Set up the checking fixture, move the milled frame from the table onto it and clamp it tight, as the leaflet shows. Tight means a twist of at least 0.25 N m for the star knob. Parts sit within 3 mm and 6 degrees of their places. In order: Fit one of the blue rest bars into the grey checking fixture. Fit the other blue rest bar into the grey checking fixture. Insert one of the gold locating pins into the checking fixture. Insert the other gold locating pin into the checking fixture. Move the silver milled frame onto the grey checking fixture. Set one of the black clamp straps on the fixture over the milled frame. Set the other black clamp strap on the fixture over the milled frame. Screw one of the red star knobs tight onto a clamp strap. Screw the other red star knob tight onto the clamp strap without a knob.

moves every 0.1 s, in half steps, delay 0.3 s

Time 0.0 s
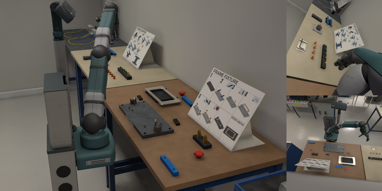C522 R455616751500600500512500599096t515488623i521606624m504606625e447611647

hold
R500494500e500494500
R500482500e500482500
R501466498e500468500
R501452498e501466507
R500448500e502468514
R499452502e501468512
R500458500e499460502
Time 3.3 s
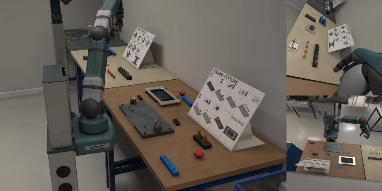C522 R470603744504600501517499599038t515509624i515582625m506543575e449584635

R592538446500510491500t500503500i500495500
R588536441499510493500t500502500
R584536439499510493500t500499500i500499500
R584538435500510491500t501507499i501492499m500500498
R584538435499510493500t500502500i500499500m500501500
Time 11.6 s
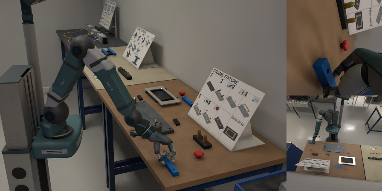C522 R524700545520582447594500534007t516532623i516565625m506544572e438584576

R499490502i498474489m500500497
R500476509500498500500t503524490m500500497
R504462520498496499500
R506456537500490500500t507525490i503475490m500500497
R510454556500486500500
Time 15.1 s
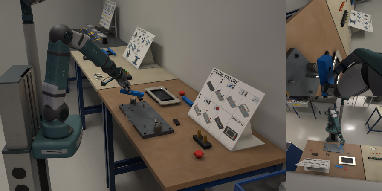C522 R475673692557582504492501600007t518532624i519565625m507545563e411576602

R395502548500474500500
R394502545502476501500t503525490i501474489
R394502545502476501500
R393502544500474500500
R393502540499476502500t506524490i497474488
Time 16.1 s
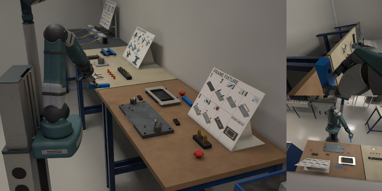C522 R421674715550582529450501586007t520532624i515564625m507545563e403577606

R398502507501478503500
R412502505499482502500
R436500503500486500500t502525490i500474489
R456500503502490501500
R476500499
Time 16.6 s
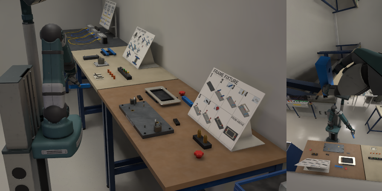C522 R397675717544582537435501576007t518532624i520565625m507545563e399577607

Rt508524490i488475488
Rt512523490i488474487
Rt514523490
Rt515524490i497474489
Rt508525490i501479492
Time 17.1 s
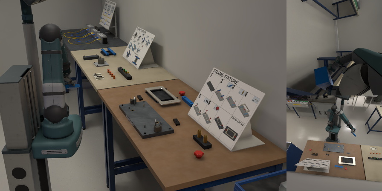C522 R392675717542582539432500573006t512533623i523563625m507545563e399577607

Rt499523491i503482493
Rt493522492
Rt492520493
hold
hold
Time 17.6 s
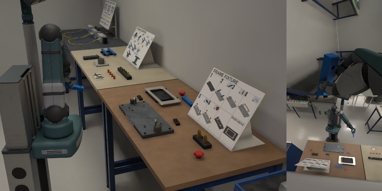C522 R391675717542582539432500573006t528533623i515564625m507545563e399577607

R509498500500502500500t495519493
R519496498500504500500
R534494495500508500500
R550492489500510500500
R565490486500514500500t496519493
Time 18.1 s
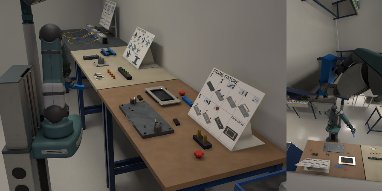C522 R394675717543582538433500574007t522533624i515565625m507545563e399577607

R579490486500518500500
R588490486500520500500
R592488486500520500500
R593488484498520499500
R594488482498520499500
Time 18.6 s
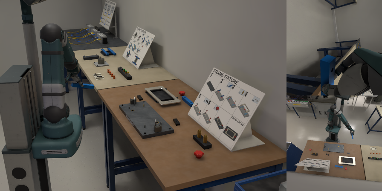C522 R411673714547582532444500583007t519532624i515565625m507545563e401576603

R596488483501522498500
R596486483501522498500t498520493
R593486484501520498500
R590488485501520498500
R579490486500516500500
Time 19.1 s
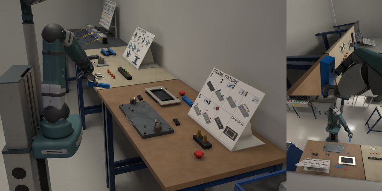C522 R438669709553582521462500593007t518532624i515565625m507545563e404576601

R564492489500514500500
R545494491500510500500
R528496494
R515498496499502497500
R506498496
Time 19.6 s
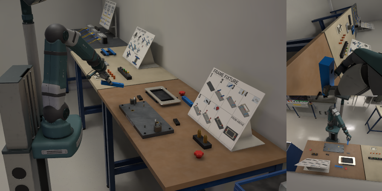C522 R453668706555582515474500597008t516532624i515565625m507545563e407576602

hold
R501498498
hold
Rt499520492i504479492 B497500492
B491500479
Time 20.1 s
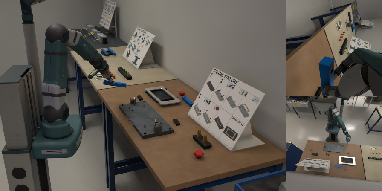C522 R455667706556582514475501597008t516532624i515565625m507545563e407576602

B484501463
R499498497 B479501449
B475501439
B472502431
R500498500t503521493 B470502426
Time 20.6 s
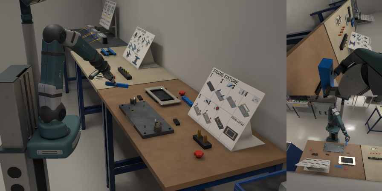C522 R461667696557582507486501599008t513532623i516564625m507545563e402576600

B470502426
B471502428
R501500498 B473502433
B477502443
R500500500t504521493i502480493 B482501456
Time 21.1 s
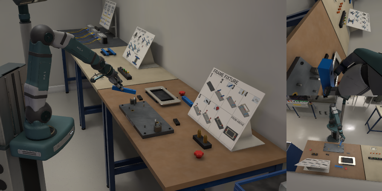C522 R472667674557582492513501599008t513531624i516564625m507545563e390576596

B487501471
R500498500 B493501485
R499498502 B502501497
B513501504
B524501506
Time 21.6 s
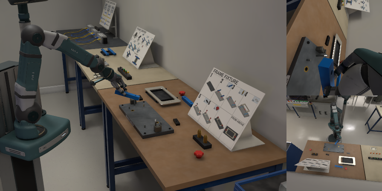C522 R475667663556582485525501597008t515531624i515564625m507545563e382576595

B535501506
B545501507
B553501508
B559501509
B563501510
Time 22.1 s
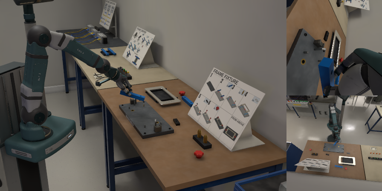C522 R486667659556582486522501597008t515532624i515564625m507545563e396576590

B566501510
B566501510
B564501511
B560501510
B554501508
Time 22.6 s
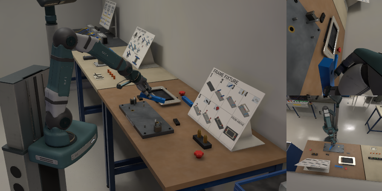C522 R518668649556582489518501598008t515532624i515564625m507545563e427576577

B547501507
B538501505
B528501504
B516500501
hold
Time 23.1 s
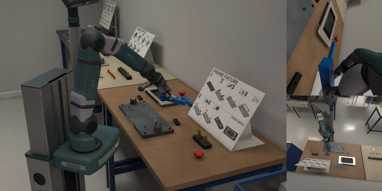C522 R539668644557582491515501599008t515532624i515564625m507545563e452576568

hold
hold
hold
hold
hold
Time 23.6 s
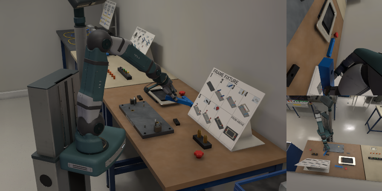C522 R542667643557582491515501599008t515532624i515564625m507545563e456576566

hold
hold
R492502503500498500500
R480504508500496500500
R466508514500492500500
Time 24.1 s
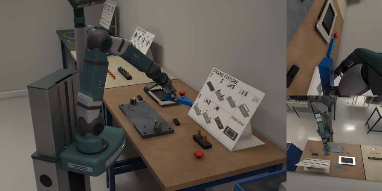C522 R541668643557582491515501599008t515532624i515564625m507545563e456576567

R453514521500490500500
R439520528500486500500
R427522533502484501500
R422522535502482501500
R422522535500482500500
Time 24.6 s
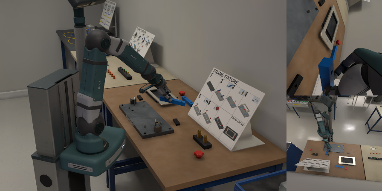C522 R531671648557582495506501600008t515532624i515564625m507545563e454576566

R422522535499482502500
R419524536501482503500
R421524536502482501500
R425524534502482501500
R433528531499484502500
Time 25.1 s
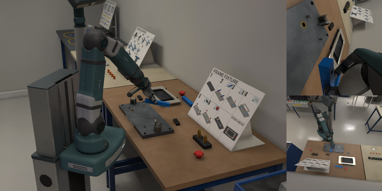C522 R511677657557582505490500599008t515532624i515564625m507545563e452576568

R443532525499486502500
R460534518500490500500
R475534510502494501500
R487530504
R495526502
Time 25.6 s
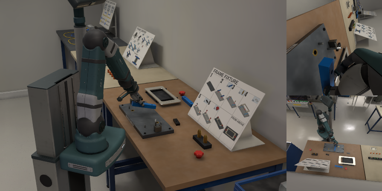C522 R496686664555582513476501597008t515532624i515564625m507545563e452577574

R497522501
R497520501
R498516499
R500514500
R500510500
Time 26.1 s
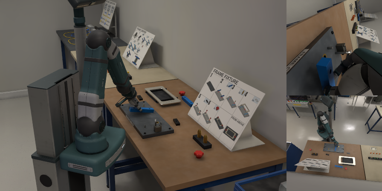C522 R494693665555583514475500597008t515532624i515564625m507545563e454578579

R500504500
hold
hold
hold
R500494500
R499486502
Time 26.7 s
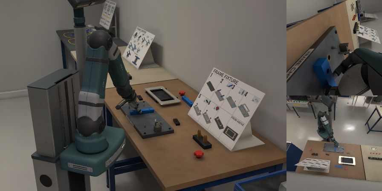C522 R494695665555582514475500597008t515532624i515564625m507545563e455579581

R496474507500498500500
R492466516500496500500
R484462537500494500500
R478462556500492500500
R476468566500490500500
R473476567500490500500
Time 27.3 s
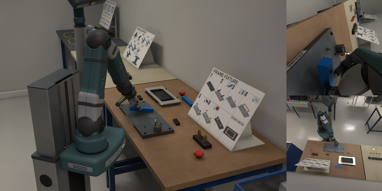C522 R493689668555582515474500596008t515532624i515564625m507545563e453578578

R478484552500492500500
R484490532
R491494513502498501500
R496498504
hold
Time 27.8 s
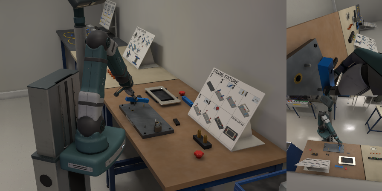C522 R488683683553583519466501594008t515532624i515564625m507545563e453580583

hold
R507496495502500496500
R518494491504498493500
R534492486505498487500
R547490481506498483500
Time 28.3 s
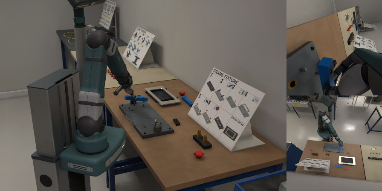C522 R487682684553582520465500594008t515532624i515564625m507545563e453580583

R554490478507500481500
R552490477507500481500
R540492482505500485500
R529494488503500490500
R516496495501500494500
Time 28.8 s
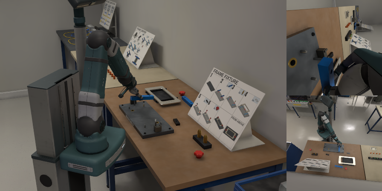C522 R498680680563573525464500593008t515532624i515564625m507545563e454579581

hold
hold
hold
hold
B499500500
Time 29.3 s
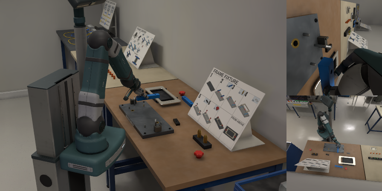C522 R503679679568568526464500593008t515532624i515564625m507545563e455579580

B490500500
B476500500
B464500500
B462500500
R501498498 B470500500
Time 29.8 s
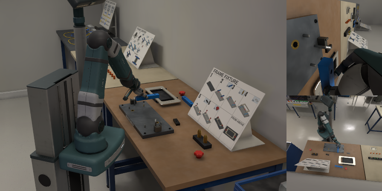C522 R497679681568569526464500593008t515532624i515564625m507545563e451579582

B486500500
hold
hold
hold
hold
